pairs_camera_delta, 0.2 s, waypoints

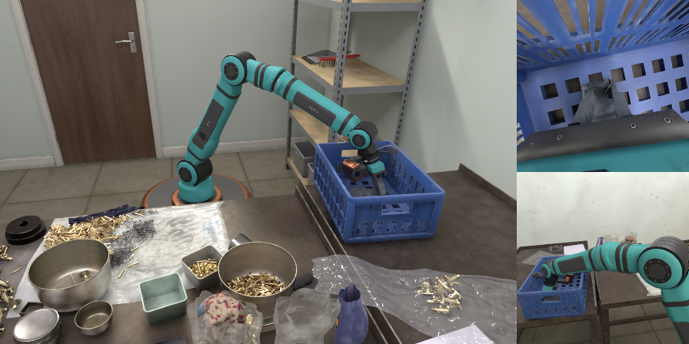R 453 66 1399, 37 88 31, 10 29 -95, 31. Camera 1511, 1 -88 -47

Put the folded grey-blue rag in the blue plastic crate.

position x=+1 y=+6 z=+1 rotation rx=+5.6 ry=-2.3 rz=+0.1 grip=-3
